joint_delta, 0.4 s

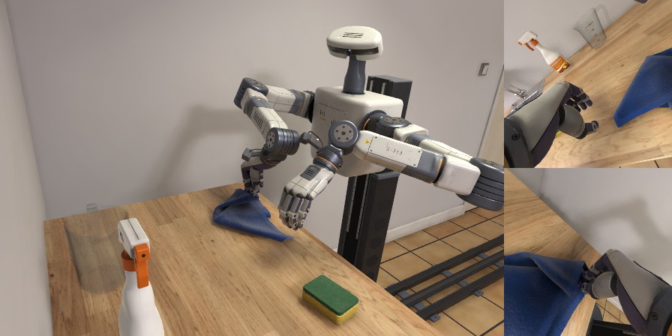R joints 104 -15 -104 72 -83 115 -19, 472 87 38, 0 -4 -100, 20 -98 4, 1, tips 15 36 126, 20 52 126, 3 51 127, -13 47 122, -28 49 109. L joints 82 82 -69 129 62 -79 60, 480 350 89, 7 1 -100, -98 -20 -7, 33, tips 15 -23 125, 21 -71 125, 4 -71 125, -13 -71 122, -27 -72 109. Torso joints 627. Camera 915 981 521, -41 -83 -38, -90 43 4

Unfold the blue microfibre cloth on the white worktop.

R498461448419576501565499t501523492i499487495m501492496r500500500l500500500 L501500501499501499499501t500500500i500500500m500500500r500500500l500499500 T499
